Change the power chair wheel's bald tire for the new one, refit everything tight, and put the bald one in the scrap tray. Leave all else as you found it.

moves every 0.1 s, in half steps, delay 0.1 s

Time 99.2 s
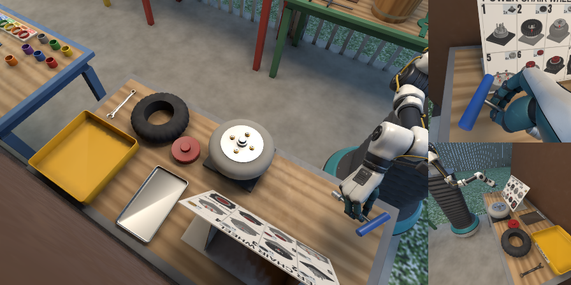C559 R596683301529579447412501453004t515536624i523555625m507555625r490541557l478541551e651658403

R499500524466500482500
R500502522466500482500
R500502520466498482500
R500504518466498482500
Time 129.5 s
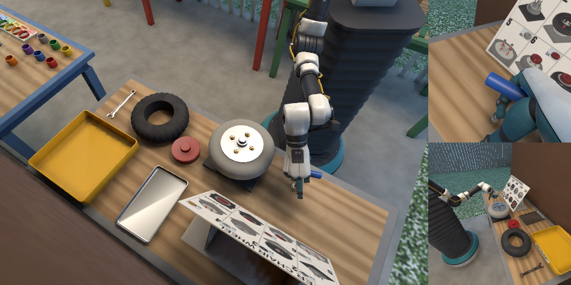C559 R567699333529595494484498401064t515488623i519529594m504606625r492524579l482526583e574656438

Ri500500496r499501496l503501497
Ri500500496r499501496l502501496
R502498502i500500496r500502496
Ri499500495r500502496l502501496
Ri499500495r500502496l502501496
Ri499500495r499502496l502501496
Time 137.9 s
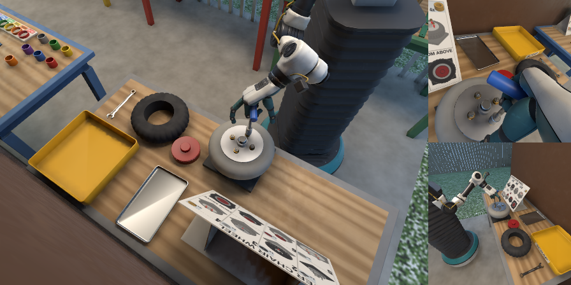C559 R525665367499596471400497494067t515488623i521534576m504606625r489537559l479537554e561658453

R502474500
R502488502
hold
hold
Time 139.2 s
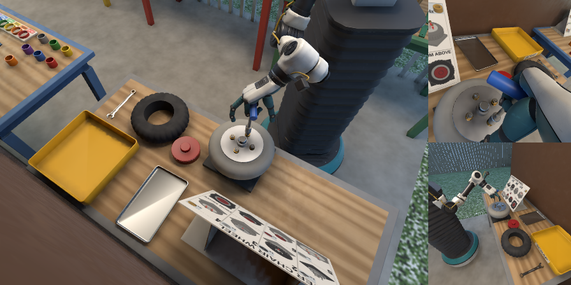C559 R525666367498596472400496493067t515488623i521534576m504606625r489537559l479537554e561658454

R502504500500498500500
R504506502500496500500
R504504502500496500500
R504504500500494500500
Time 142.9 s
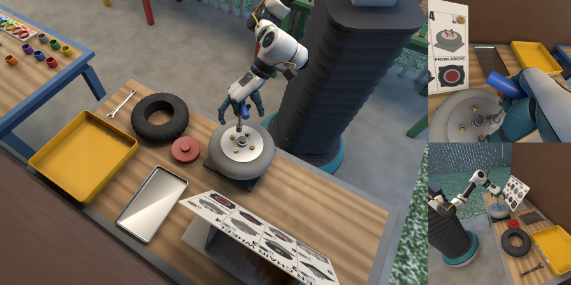C559 R514661366504596472403497476067t515488623i521534576m504606625r490537559l479537553e542650459

R482500496500534502500
R496502498
R502502502
hold
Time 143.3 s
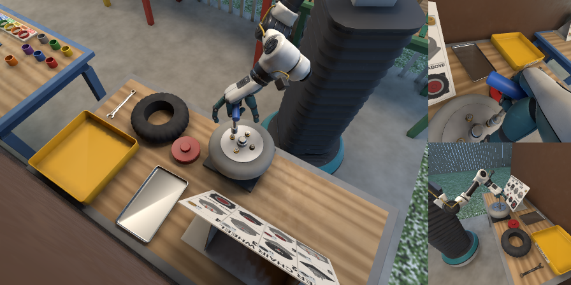C559 R512662365499596471400496491067t515488623i521534576m504606625r490537559l479537553e546651454

hold
R502496500
R502498500
R500510498500504504500
R498522498497508508500
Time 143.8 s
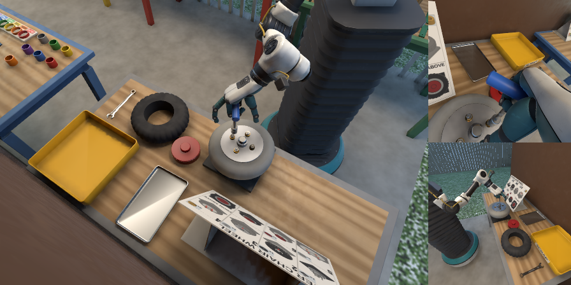C559 R511663365498596471400496491067t515488623i521534576m504606625r490537559l479537553e548652454

R500516498
hold
hold
hold
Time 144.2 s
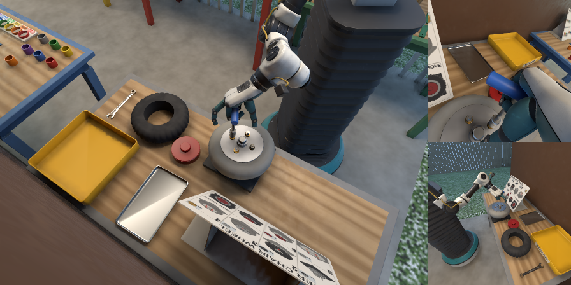C559 R511666364495595470400493495067t515488623i521534576m504606625r490537559l479537553e550653454

R502498500
R504500500498500502500
R504502502
R504502502500498500500
R504502500500496500500
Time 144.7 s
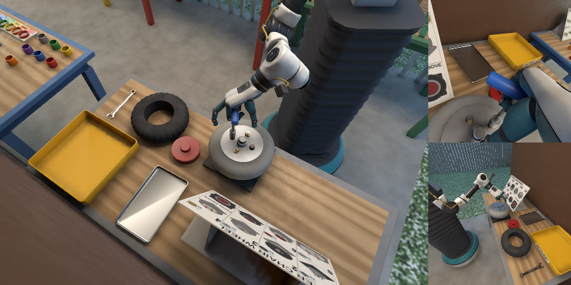C559 R511667364495595470400492494067t515488623i521534576m504606625r490537559l479537553e550654455

R502502500500496500500
R502504502500494500500
R502506502500494500500
hold
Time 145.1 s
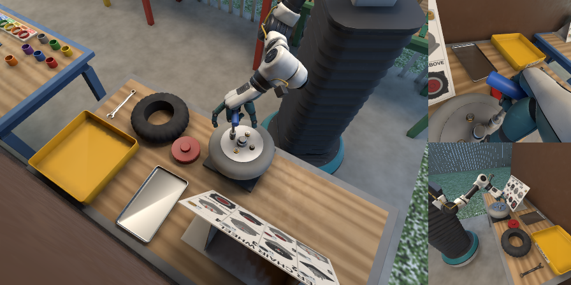C559 R511669364496595469401492490067t515488623i521534576m504606625r490537558l479537553e549653457

hold
hold
R504498500500486500500
R504496500500472500500
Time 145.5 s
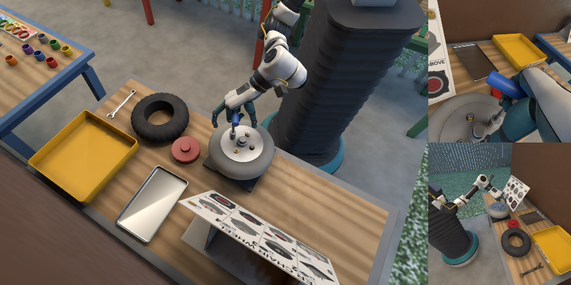C559 R511669364497595469401492486067t515488623i521534576m504606625r490537558l479537553e548653458

R504498502500468500500
R506498501500466500500r500501500l500502503
R506498501500464500500r500502500l499503503
R506498501500462500500r500503500l498504502
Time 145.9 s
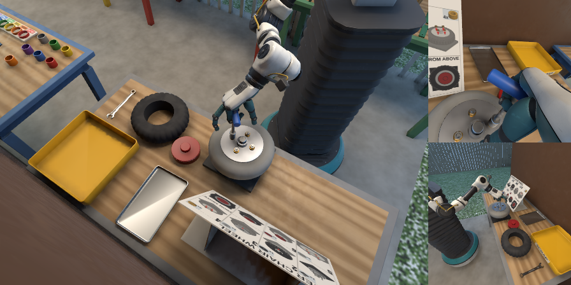C559 R512669365503595470407492465067t515488623i521535578m504606625r490537559l480536555e540649466

R504498500500460500500r500504499l498504502
R504498498498460500500l498504502
R504498500498462500500r499503498l499504501
R504500500500462500500
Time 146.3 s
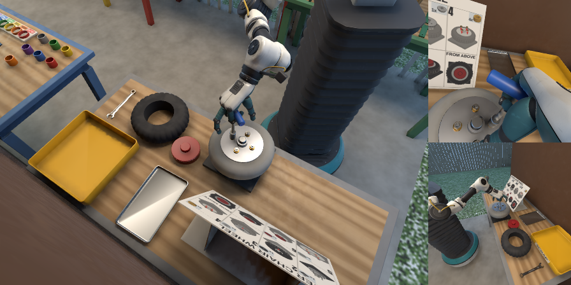C559 R513669366512595472421492440067t515488623i521535577m504606625r490538559l477539557e528639474

R504500500500464500500
R504498500500470498500r500499500l502499496
R502496498498490498500r501498500l503499497
R502494498498510500500l504499497
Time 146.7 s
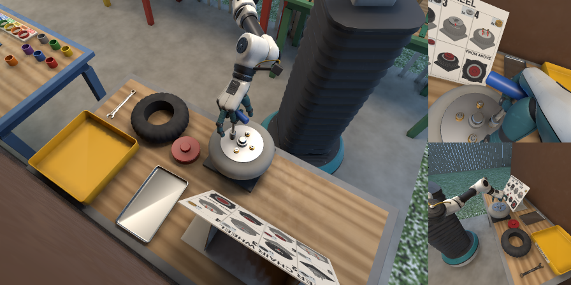C559 R513669366516595474430493429067t515488623i521534576m504606625r490537559l479537556e520629478

R502484498l504500496
R500472498r500501500l502500495
R500462500l500501495
R500456498500504500500
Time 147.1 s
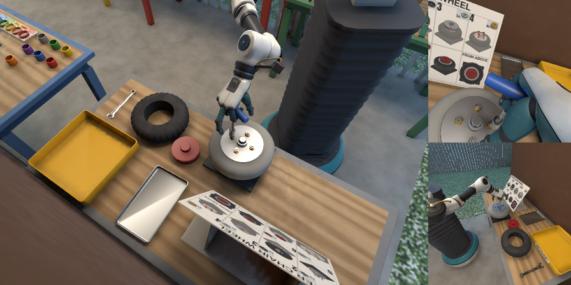C559 R513664366515595473428492432067t515488623i521534576m504606625r491536559l480536553e518626477

R503470490500516500500r499502500l498502502
R506488481500528500500r498503499l497502503
R511498475500532500500r497504499l497503503
R509498469502538502500l498503502
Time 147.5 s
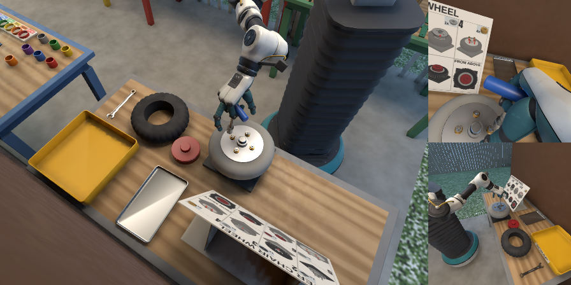C559 R513661362510595470415492448067t515488623i521534576m504606625r489538559l477538556e528639469

R506498462502548502500l500503500
R507498456500558500500r500503497l502502497
R507500454500562500500
R509500459502556502500
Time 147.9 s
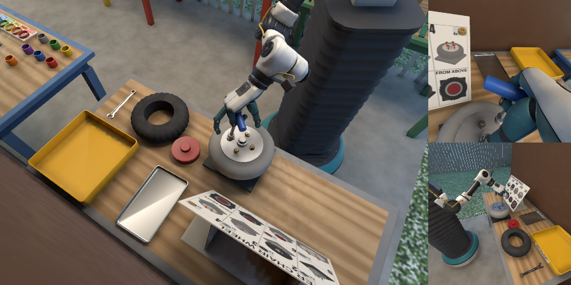C559 R513661354499595469402493482067t515488623i521534576m504606625r489539559l478539555e552651445

R509500477502532502500
R505502494
hold
hold
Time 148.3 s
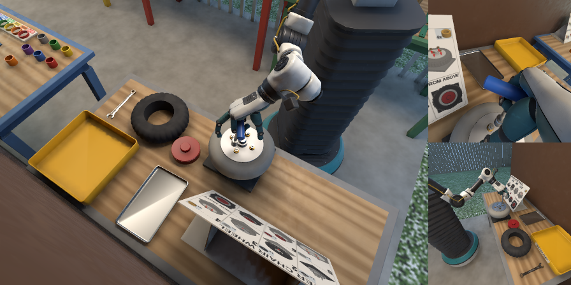C559 R513662351494595470400492496067t515488623i521534576m504606625r489538558l478539555e558651438

hold
hold
hold
R504506498489510495500
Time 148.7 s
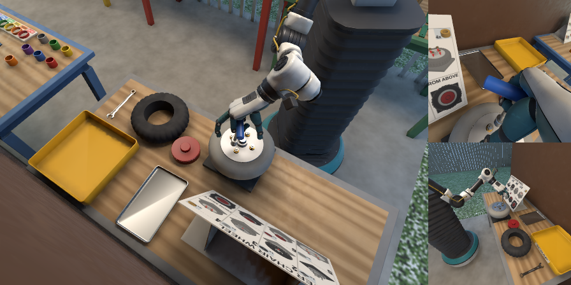C559 R513662350494595469400493497067t515488623i521534576m504606625r489538558l478539555e559651438

R504516498481516488500
R504514502485512490500
hold
hold
